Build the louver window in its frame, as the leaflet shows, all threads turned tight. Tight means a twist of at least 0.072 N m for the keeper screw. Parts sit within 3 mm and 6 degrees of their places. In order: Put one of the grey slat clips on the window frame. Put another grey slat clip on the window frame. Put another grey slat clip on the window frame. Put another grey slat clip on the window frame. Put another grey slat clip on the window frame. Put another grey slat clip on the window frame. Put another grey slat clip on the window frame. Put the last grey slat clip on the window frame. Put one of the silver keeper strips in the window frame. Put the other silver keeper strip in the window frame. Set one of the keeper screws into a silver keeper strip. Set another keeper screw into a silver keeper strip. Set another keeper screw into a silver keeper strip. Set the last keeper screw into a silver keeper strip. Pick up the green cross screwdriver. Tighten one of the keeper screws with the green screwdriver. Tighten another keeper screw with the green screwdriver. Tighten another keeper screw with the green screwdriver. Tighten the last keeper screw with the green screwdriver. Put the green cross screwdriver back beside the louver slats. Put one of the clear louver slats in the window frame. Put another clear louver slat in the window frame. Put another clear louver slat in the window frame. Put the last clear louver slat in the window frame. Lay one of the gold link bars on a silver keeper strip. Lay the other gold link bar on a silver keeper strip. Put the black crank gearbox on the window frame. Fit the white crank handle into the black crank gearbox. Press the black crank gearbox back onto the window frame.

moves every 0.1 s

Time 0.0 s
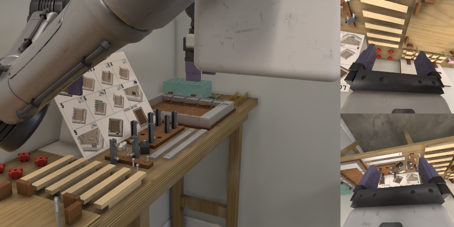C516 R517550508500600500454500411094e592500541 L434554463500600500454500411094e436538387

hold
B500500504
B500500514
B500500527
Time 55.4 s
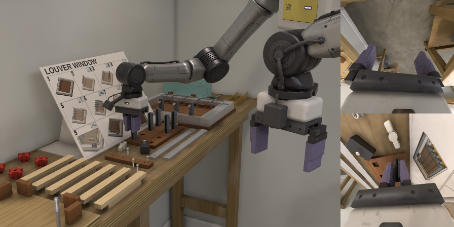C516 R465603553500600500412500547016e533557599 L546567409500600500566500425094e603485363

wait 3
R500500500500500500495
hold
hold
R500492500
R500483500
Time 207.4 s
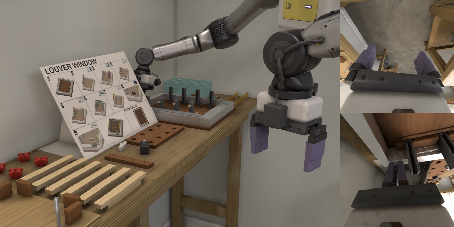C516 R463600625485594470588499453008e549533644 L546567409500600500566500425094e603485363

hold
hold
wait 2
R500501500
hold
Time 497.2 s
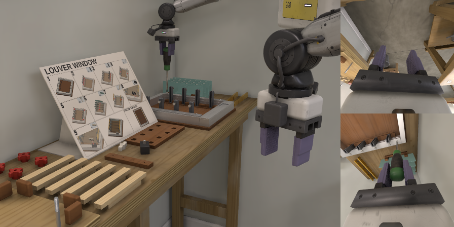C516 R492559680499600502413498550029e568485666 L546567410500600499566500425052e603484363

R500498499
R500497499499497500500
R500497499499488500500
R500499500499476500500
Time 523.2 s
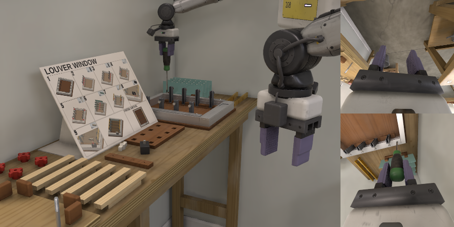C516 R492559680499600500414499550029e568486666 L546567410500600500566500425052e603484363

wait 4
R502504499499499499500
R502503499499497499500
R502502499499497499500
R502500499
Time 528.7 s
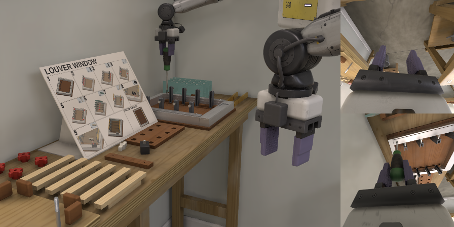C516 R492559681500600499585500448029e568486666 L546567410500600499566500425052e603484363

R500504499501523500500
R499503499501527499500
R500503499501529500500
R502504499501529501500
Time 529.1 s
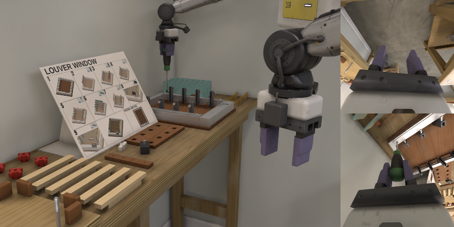C516 R492559680500600500561500421029e568486666 L546567410500600499566500425052e603484363

R500503501500529500500
R500503501500529500500
R500504500501529500500
R500503500501529500500
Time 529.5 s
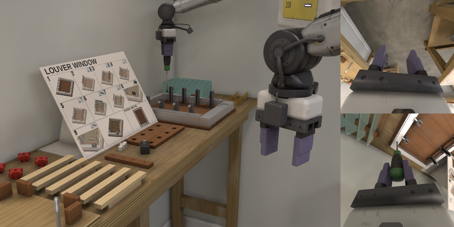C516 R492559680500600499523499403029e568486666 L546567410500600499566500425052e603484363

R501503500501529500500
R501503500501529500500
R501503500501529500500
R501504500501529500500
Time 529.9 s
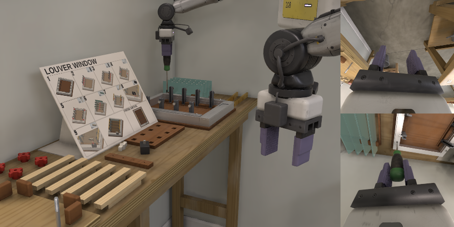C516 R492559680500600499481499402029e568486666 L546567410500600499566500425052e603484363

R501504500501529500500
R501503500501529500500
R500503500501529499500
R500503500501529499500
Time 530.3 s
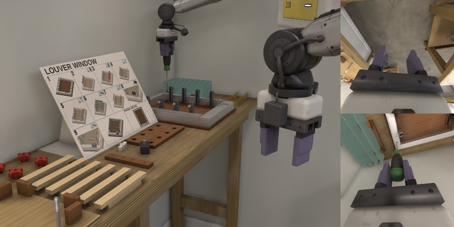C516 R492559680500600500442500418029e568486666 L546567410500600499566500425052e603484363

R501504500501529500500
R501504500501529500500
R502503500501529500500
R500504500501529499500
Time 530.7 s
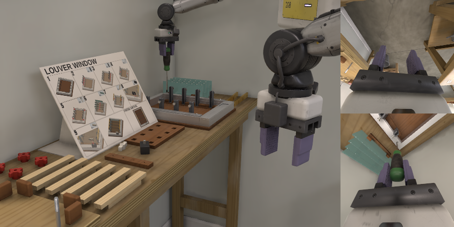C516 R492559680500600500414500449029e568486666 L546567410500600499566500425052e603484363

R500504502500529499500
R500504500501529499500
R502503500501529500500
R502504500501529500500
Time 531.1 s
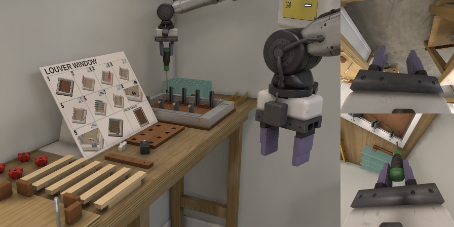C516 R492559680500600500401500489029e568487666 L546567410500600499566500425052e603484363

R502504501500529500500
R501504500501529499500
R501504500501529499500
R501504499501526499500
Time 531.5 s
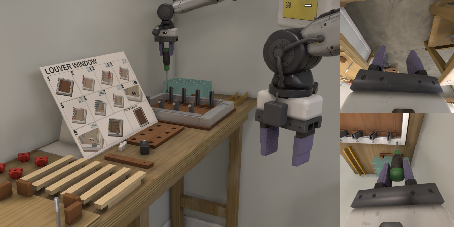C516 R492559681500600500403500526029e568488666 L546567410500600499566500425052e603484363

R502504501500520500500
R502504501500513500500
R502504500
R501504499501502499500
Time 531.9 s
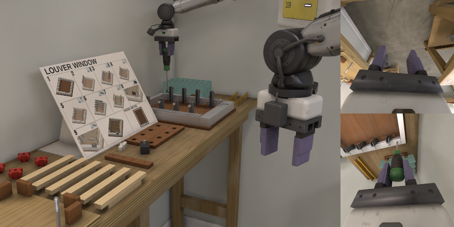C516 R492559681500600499413500549029e568487666 L546567410500600499566500425052e603484363

hold
hold
R502503499501498500500
R502501499501496500500
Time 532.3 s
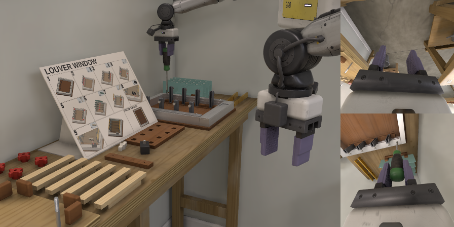C516 R492559681500600500413500549029e568487666 L546567410500600499566500425052e603484363

R502500499
R501499500500499499500
R501497501
R500496501
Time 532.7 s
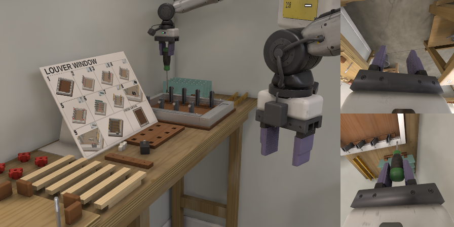C516 R492559681499600500412500547029e568486666 L546567410500600499566500425052e603484363

R501495500
R500496500
R500497500
R500498500500498500500
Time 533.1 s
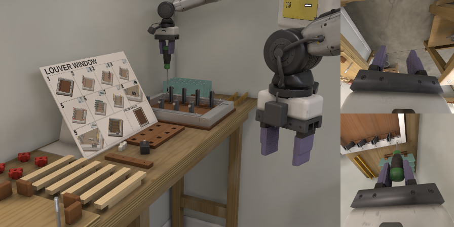C516 R492558681500600500412500547029e568486666 L546567410500600499566500425052e603484363

R500499500500490500500
R500500500500480500500
R500500499500468500500
R500500499500458500500
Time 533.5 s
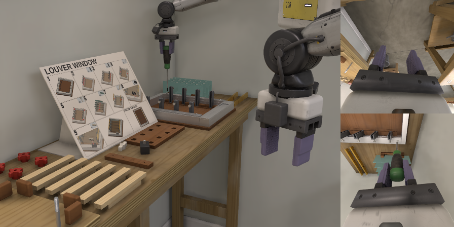C516 R492557681500600500404500527029e568485666 L546567410500600499566500425052e603484363

R500500500500454500500
R500500500500453500500
R500500500500453500500
R500500500500453500500
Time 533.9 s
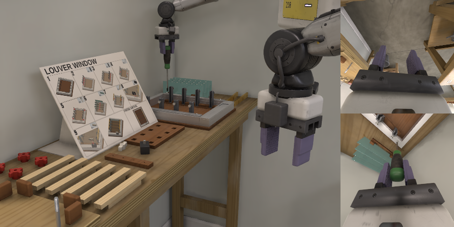C516 R492557680500600500412500453029e568485666 L546567410500600499566500425052e603484363

R500499500500453500500
R500499500500453500500
R500500500500453500500
R501500500500453500500
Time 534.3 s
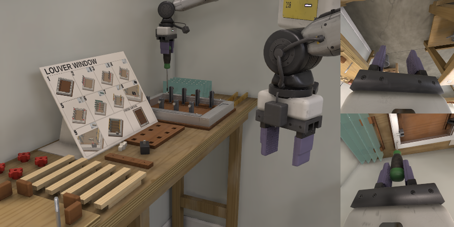C516 R492557680500600500455500411029e568485666 L546567410500600499566500425052e603484363

R501500500500453500500
R500500500500453500500
R499500500500453500500
R499500500500453500500
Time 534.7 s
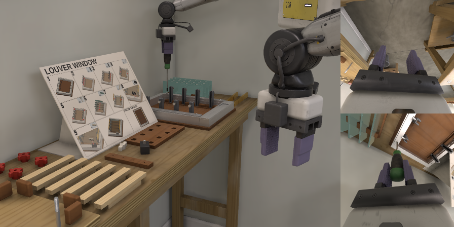C516 R492557680500600500531500405029e569484666 L546567410500600499566500425052e603484363

R500500501500453500500
R500501501500455500500
R500501501500463500500
R499501500500473500500
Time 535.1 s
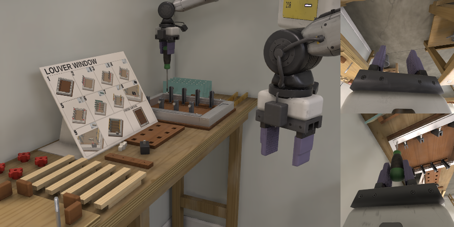C516 R492558681500600500581500442029e568485666 L546567410500600499566500425052e603484363

R499500500500485500500
hold
hold
hold
R500501500
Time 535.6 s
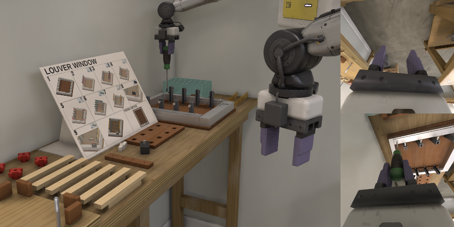C516 R492558681500600500588500453029e568486666 L546567410500600499566500425052e603484363

R500503500
R500504500
R500504500
R500503500
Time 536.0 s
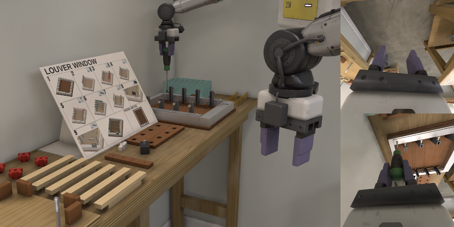C516 R492559681500600500588500453029e568487666 L546567410500600499566500425052e603484363

R500504501
R502504499501502501500
R502504499501503501500
R500504499501505500500
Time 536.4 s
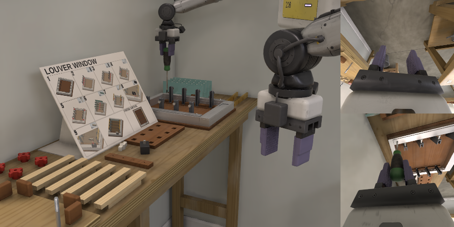C516 R492559681499600499587500450029e568485666 L546567410500600499566500425052e603484363

R501504499501507500500
R501504501500508500500
R500503501500508500500
R501504499501509500500
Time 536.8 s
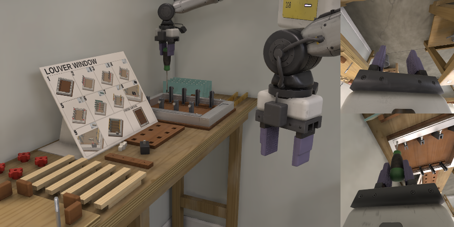C516 R492559681500600500580500440029e568486666 L546567410500600499566500425052e603484363

R500504499501509500500
R500503501500508500500
R500503499501508500500
R502504499501508501500
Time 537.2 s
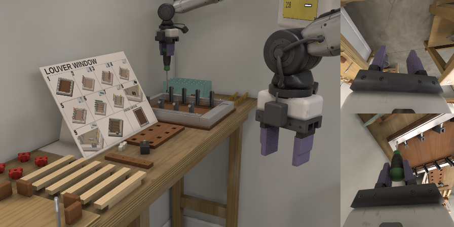C516 R492559680500600500572500431029e568486666 L546567410500600499566500425052e603484363

R500504499501508500500
R501504501500508500500
R500503499501508500500
R500504499501508500500
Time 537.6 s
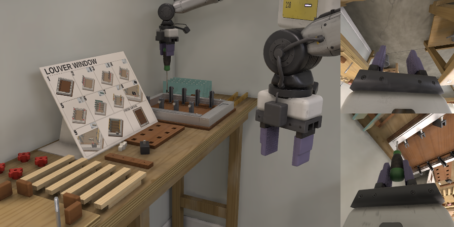C516 R492559680500600500564500423029e568486666 L546567410500600499566500425052e603484363

R500504499501508500500
R502504501500508501500
R502503501500508501500
R500504499501508500500
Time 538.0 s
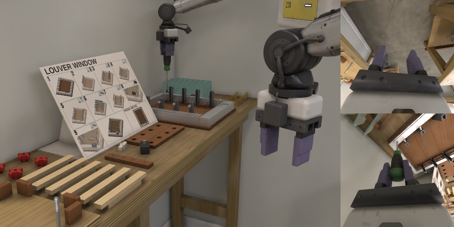C516 R492559681500600499554500416029e568486666 L546567410500600499566500425052e603484363

R501504499501509500500
R500504499501509500500
R500503501500508500500
R501503499501508500500
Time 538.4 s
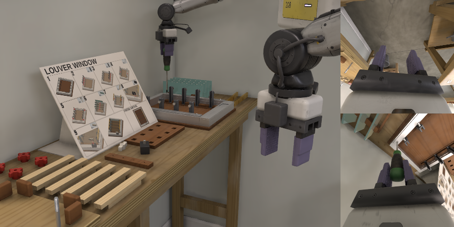C516 R492559681500600499544500410029e568487666 L546567410500600499566500425052e603484363

R500504499501508500500
R501504501500508500500
R500504501500508500500
R500504499501508500500
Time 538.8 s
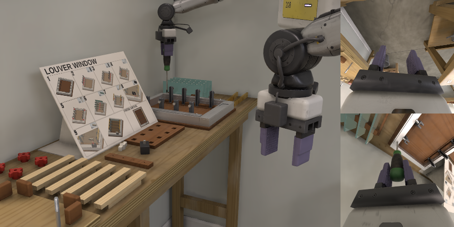C516 R492559681500600499533499406029e568487666 L546567410500600499566500425052e603484363

R501504499501508500500
R502503499501508501500
R502504499501508501500
R501504499501508500500
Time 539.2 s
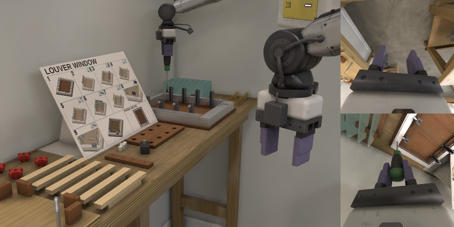C516 R492559680499600500522500402029e568486666 L546567410500600499566500425052e603484363

R501504501500509500500
R501504501500509500500
R501504499501508500500
R501504499501508500500
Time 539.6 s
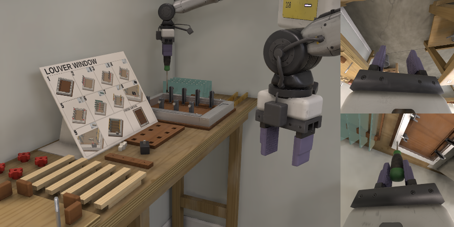C516 R492559680500600500510500400029e568486666 L546567410500600499566500425052e603484363

R501504499501508500500
R501503499501508500500
R499504499501508499500
R501504501500508500500
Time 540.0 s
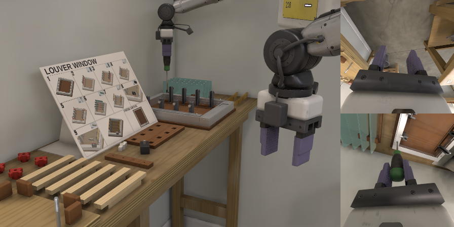C516 R492559680500600500498500400029e568486666 L546567410500600499566500425052e603484363

R500504501500508500500
R500503499501508500500
R501504499501508500500
R501504499501508500500
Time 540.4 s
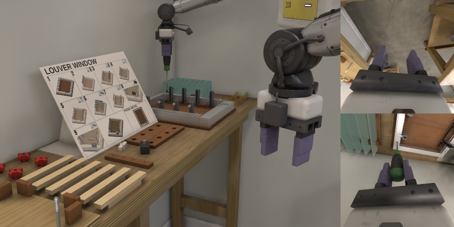C516 R492559680500600500486500401029e568486666 L546567410500600499566500425052e603484363

R501504501500508500500
R501504499501508500500
R501504499501509500500
R501503499501509500500
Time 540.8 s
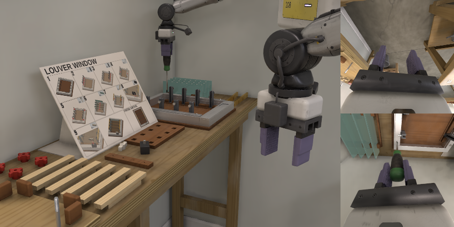C516 R492559680500600500474500403029e568486666 L546567410500600499566500425052e603484363

R501504501500508500500
R501504501500508500500
R501504499501508500500
R501503499501508500500
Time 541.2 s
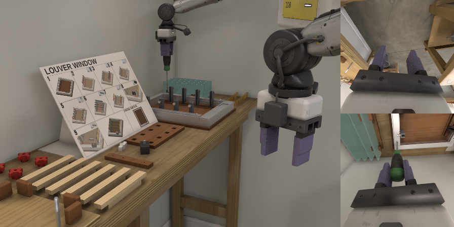C516 R492559680500600500463500407029e568486666 L546567410500600499566500425052e603484363

R501504499501508500500
R501504501500507500500
R501504501500505500500
hold
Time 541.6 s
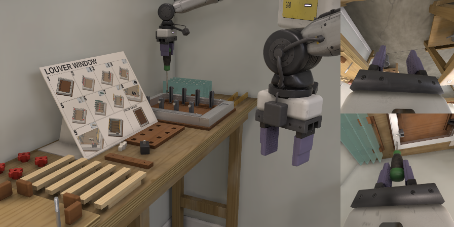C516 R492559681500600499455499411029e568486666 L546567410500600499566500425052e603484363

hold
hold
R501504499501502500500
R501504499501503500500
R501503499501505500500
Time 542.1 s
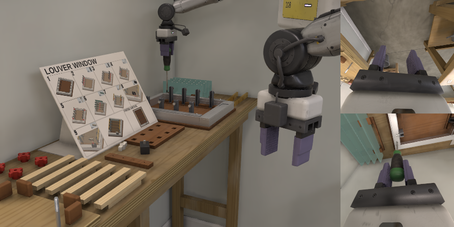C516 R492559680500600500453499412029e568486666 L546567410500600499566500425052e603484363

R501504499501507500500
R499504499501508499500
R499504501500507499500
R501504501500507500500
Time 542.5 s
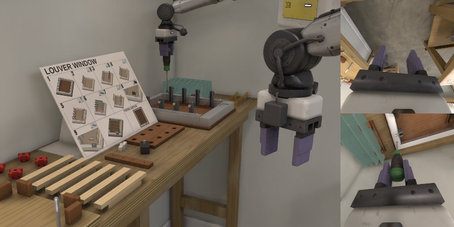C516 R492559680501600500445500417029e568488666 L546567410500600499566500425052e603484363

R502503499501508501500
R501503500501508500500
R501504499501508500500
R501504499501508500500
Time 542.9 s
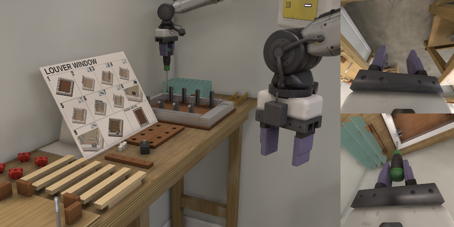C516 R492559680500600499436500423029e568487666 L546567410500600499566500425052e603484363

R501504499501507500500
R501504501500507500500
R501504501500508500500
R501504499501508500500
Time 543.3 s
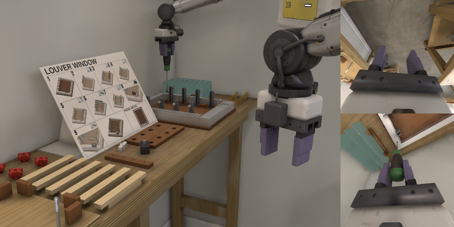C516 R492559681500600499427499432029e568487666 L546567410500600499566500425052e603484363

R500504499501508499500
R501504499501507500500
R501503501500507500500
R501504501500508500500
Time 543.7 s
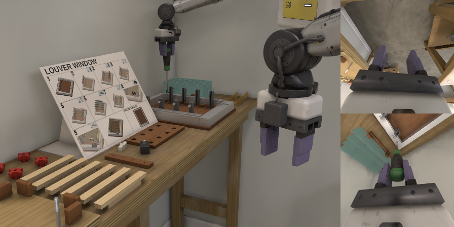C516 R492559680500600500420499440029e568487666 L546567410500600499566500425052e603484363

R500504499501508499500
R501504499501508500500
R501504499501508500500
R501503499501507500500
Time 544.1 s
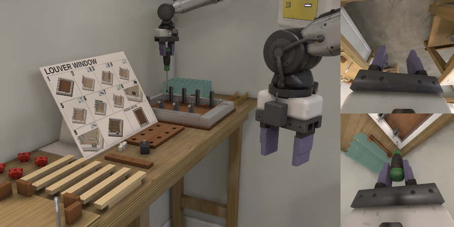C516 R492560680500600500413500450029e568487666 L546567410500600499566500425052e603484363

R501504499501507500500
R501504501500508500500
R501504501500508500500
R501504499501508500500
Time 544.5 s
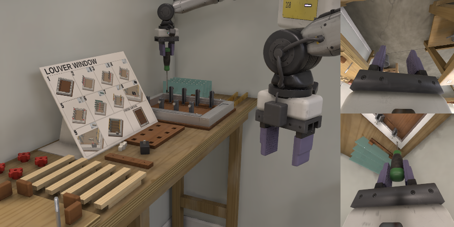C516 R492560681500600499408500460029e568487666 L546567410500600499566500425052e603484363

R501504499501507500500
R501504501500507500500
R501504501500508500500
R500504499501508499500
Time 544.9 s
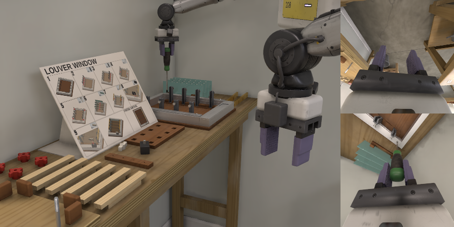C516 R492560681500600499405499470029e568487666 L546567410500600499566500425052e603484363

R500504499501508499500
R501503499501508500500
R501504499501508500500
R501504499501507500500
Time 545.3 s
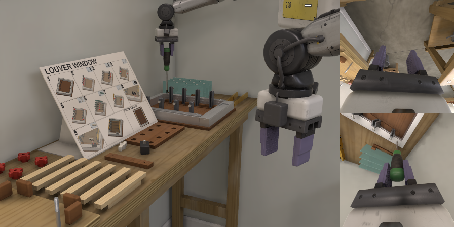C516 R492560680500600500402500481029e568487666 L546567410500600499566500425052e603484363

R501504500500507500500
R501504500500508500500
R501504500500508500500
R501504499501508500500
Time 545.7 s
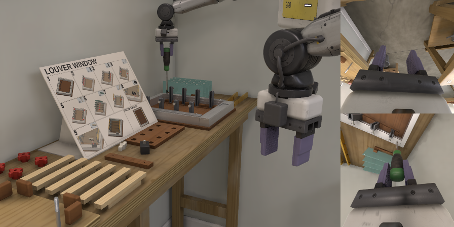C516 R492560681500600500400500492029e568487666 L546567410500600499566500425052e603484363

R501504499501508500500
R501504499501507500500
R501504500500507500500
R501503500500508500500
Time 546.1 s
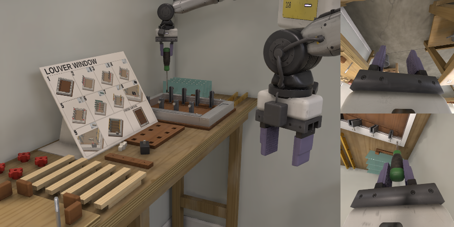C516 R492560681500600500400500503029e568487666 L546567410500600499566500425052e603484363

R501504500500508500500
R501504499501507500500
R501504498501508500500
R501504500500508500500
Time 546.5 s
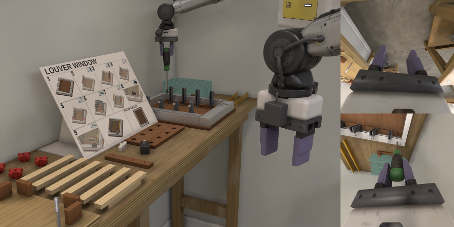C516 R492560680500600500401500513029e568487666 L546567410500600499566500425052e603484363

R501504500500508500500
R500504500500507499500
R500504499501507499500
R501504500500508500500
